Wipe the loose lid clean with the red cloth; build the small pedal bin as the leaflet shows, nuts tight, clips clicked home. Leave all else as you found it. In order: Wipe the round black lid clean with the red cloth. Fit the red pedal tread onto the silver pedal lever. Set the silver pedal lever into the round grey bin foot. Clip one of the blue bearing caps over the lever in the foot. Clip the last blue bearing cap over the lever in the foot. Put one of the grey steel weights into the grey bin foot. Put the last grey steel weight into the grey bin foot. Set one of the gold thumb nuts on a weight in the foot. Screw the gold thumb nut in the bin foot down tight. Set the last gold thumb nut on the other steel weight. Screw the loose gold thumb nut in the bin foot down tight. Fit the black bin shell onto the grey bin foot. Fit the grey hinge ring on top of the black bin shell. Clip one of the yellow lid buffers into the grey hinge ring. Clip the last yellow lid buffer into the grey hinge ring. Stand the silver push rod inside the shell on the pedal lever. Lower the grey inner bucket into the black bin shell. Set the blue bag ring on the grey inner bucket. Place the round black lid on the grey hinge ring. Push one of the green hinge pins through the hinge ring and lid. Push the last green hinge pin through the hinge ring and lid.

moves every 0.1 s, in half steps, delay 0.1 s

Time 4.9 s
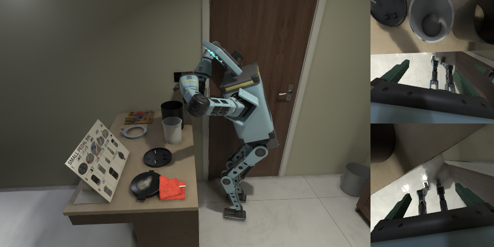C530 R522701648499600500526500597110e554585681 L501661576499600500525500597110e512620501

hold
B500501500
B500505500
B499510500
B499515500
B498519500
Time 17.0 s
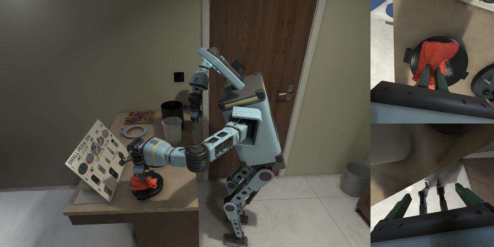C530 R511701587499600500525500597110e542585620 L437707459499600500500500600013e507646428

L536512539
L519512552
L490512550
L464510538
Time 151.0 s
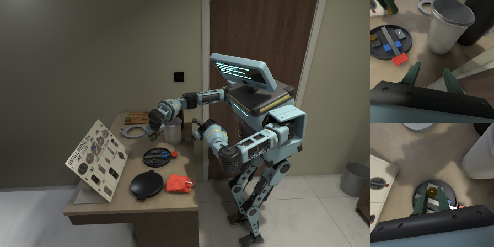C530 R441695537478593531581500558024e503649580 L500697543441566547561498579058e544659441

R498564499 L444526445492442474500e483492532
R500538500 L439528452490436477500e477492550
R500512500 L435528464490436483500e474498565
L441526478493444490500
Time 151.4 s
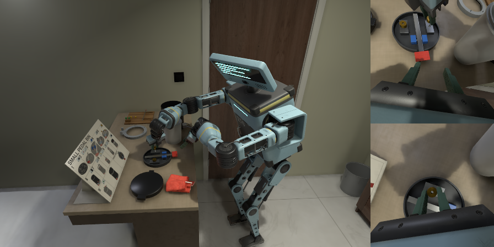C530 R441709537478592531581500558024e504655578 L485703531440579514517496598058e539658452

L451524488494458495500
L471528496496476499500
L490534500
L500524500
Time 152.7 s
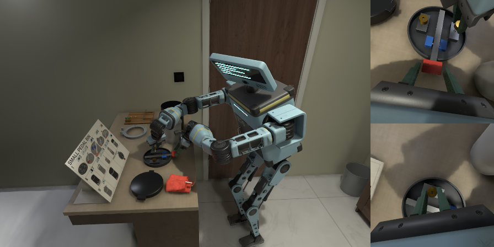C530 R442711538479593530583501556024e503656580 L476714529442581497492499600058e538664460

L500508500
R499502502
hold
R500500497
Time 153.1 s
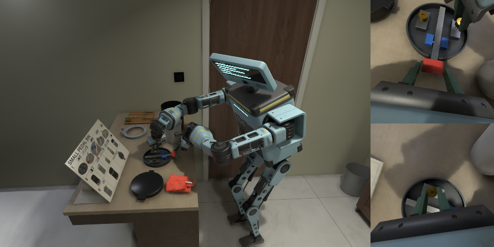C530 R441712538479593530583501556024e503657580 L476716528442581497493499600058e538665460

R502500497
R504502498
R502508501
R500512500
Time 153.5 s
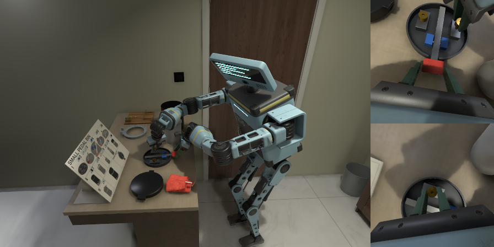C530 R442712538478593531583501556024e503657580 L476716528442581497493499600058e538665460

R500510500
hold
hold
R500502500500500500510
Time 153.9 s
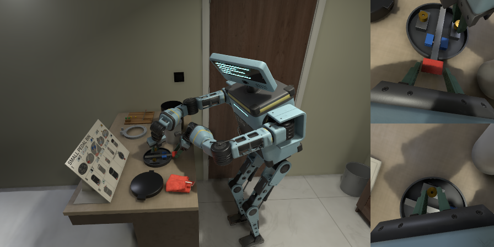C530 R442713538479593531583500556024e504658579 L476716528442581497493499600058e538665460

R500502500500500500507
R500502500497500498500
R500502500480500487500
R499502502462500474500
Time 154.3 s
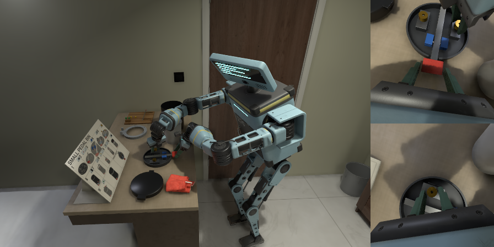C530 R442714537479593530583500556031e503658580 L476716528442581497493499600058e538665460

R498500503459502472500
R497502500465500476500
R500502500478500486500
L500500497
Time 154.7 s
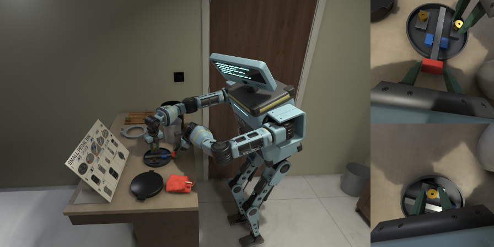C530 R441714538497600503583500556031e502658585 L476716529442581497493499600058e538665460

R501500498
hold
hold
hold
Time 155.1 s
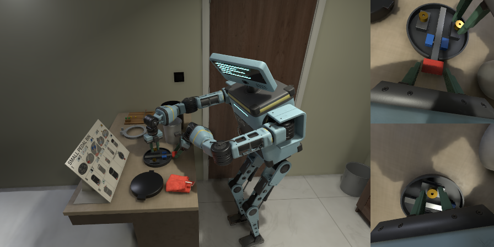C530 R442714538500600500583501556031e502659586 L476716528442581497493499600058e538665460

R501500498503500500500
hold
hold
hold
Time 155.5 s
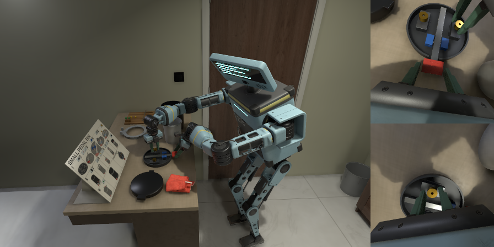C530 R442714537500600501583500556031e502659585 L476716528442581497493499600058e538665460

R500500500500506500469 L500500500500500500460
R500500500500518500500 L500500500500500500460
R500500500500554500500 L500500500500500500460
R500500500500592500500 L500500500500500500490
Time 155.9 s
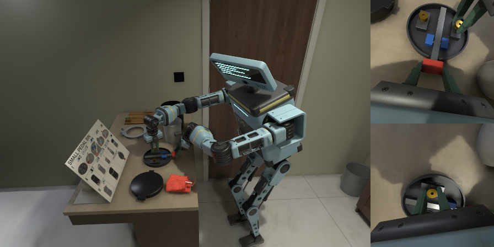C530 R442714537500600501589500546024e502659585 L476716528442581497493499600049e538665460

R500500500500610500500 L500500500500500500490
R500500500499614502500 L500500500500500500490
R500500500499614502500
R500500500500614500500
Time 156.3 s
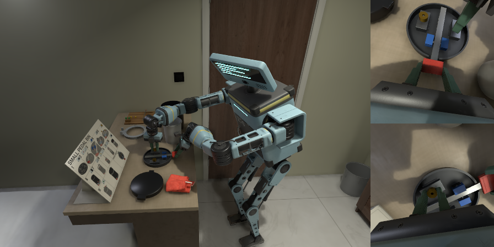C530 R442714537500600500594500467024e502659585 L476716528442581497493499600049e538665460

R500500500502614501500
R501500498502614501500
R501500498502614501500
R501500498502614501500
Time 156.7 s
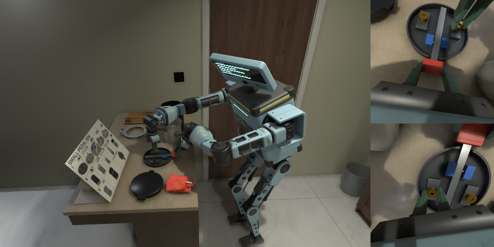C530 R442714538500600500537500407024e503660585 L476716528442581497493499600049e538665460

R501500498502614501500e504512498
R501498498502614501500 Le498492499
R501498498500614500500
R501498498500612500500
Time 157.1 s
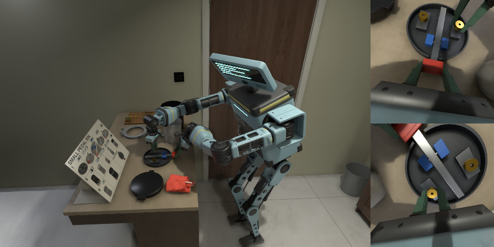C530 R442714538500600500445500417024e503662585 L476716528442581497493499600049e538664460

R501498498502614501500
R500498497502614501500
R501498496500614500500
R500498497499614502500
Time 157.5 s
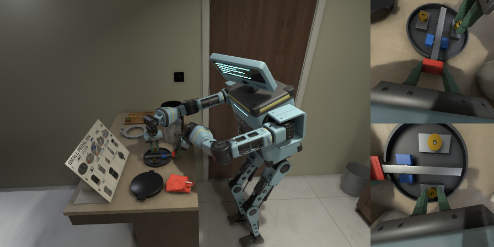C530 R442715538500600501403500477024e503662584 L476716528442581497493499600049e538664460

R500498497499612502500
R500498497499606502500
R500498497499566502500
R500498497499524502500
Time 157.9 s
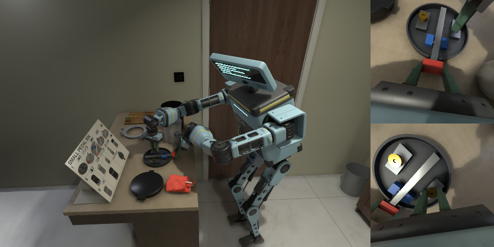C530 R442715538500600501415500552023e503663584 L476716528442581497493499600049e538664460

hold
hold
R500498497500492500510
R500498497500480500507
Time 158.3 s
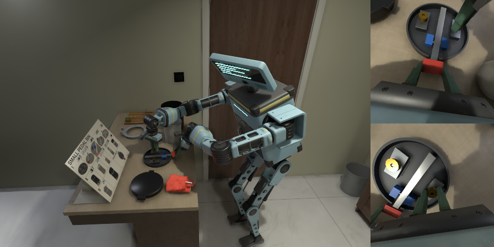C530 R442715538500600501417500556023e503663584 L476716528442581497493499600049e538664460

R498500499499442502500
R499502502500404500500
R500502503500386500500
R500500500500382500500
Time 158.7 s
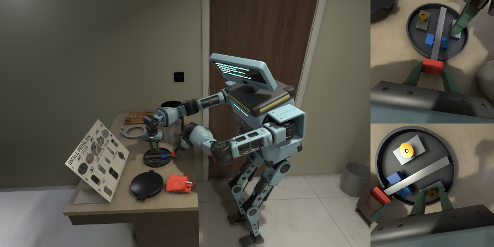C530 R442714537500600501400500507030e503663584 L476716528442581497493499600049e538664460

R500500500500382500500
R500500500500382500500
R499500502500382500500
R499500502500382500500
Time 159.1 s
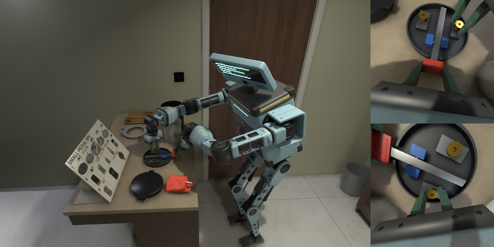C530 R442715537500600500432500427030e503662585 L476716528442581497493499600049e538664460

R500500500500382500500
R500500500501382498500
R500500500501382498500
R501500498500382500500
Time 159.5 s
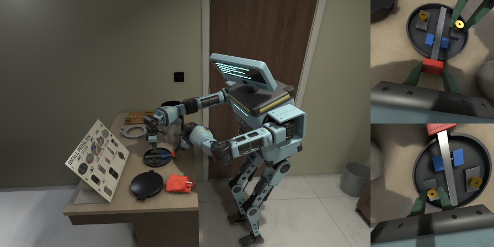C530 R442715537500600501524501403030e503660584 L476716528442581497493499600049e538664460

R500500500498382499500
R500500500498382499500
R500500500500382500500
R500500500500382500500
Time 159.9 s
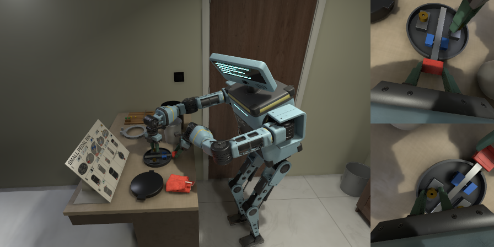C530 R442715537500600500585500448030e502659585 L476716528442581497493499600049e538664460

R500500500500382500500
R500500500500382500500e498502499
R500500500501382498500
R500500500501382498500
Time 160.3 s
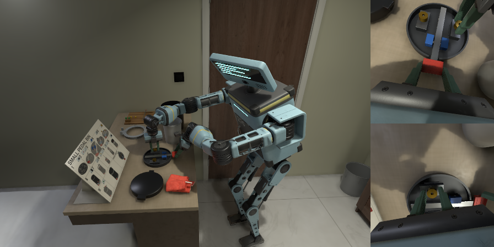C530 R442715537500600501594500533030e502659586 L476716528442581497493499600049e538664460

R500500500500382500500
R500500500498382499500
R500500500500382497500
R500500500500382500500
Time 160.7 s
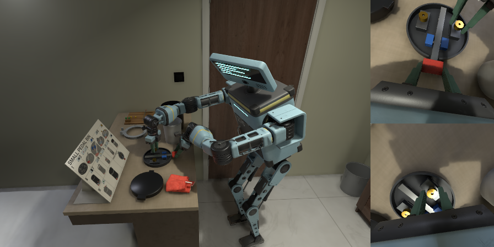C530 R442715537500600500534500594030e502658586 L476716528442581497493499600049e538664460

R500500500500382500500
R500498500500390500500
R500498500500430500500
R500500500
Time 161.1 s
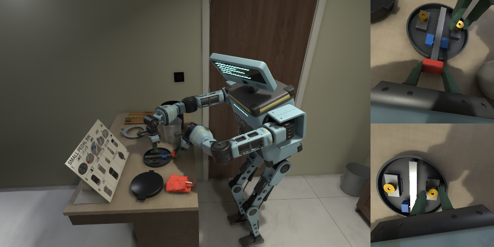C530 R442714537500600500451500587030e502657586 L476716528442581497493499600049e538664460

hold
hold
R500500500500506500469
R500500500500518500500
